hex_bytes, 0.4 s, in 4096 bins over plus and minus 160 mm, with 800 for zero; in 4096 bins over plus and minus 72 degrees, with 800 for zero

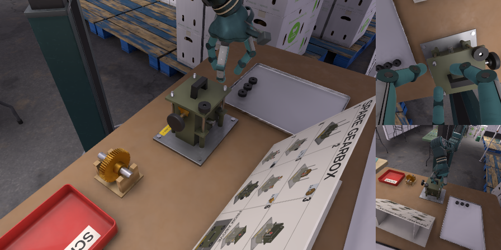R 97 359 558, 0 100 0, -99 0 -16, 46, tips 0 -31 153, 27 15 152, -27 16 152. Base. Camera 571, 1 70 71, 100 -1 0

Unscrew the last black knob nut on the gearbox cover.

A87A6985480780A7E6B04800800800800800800800800800800800800
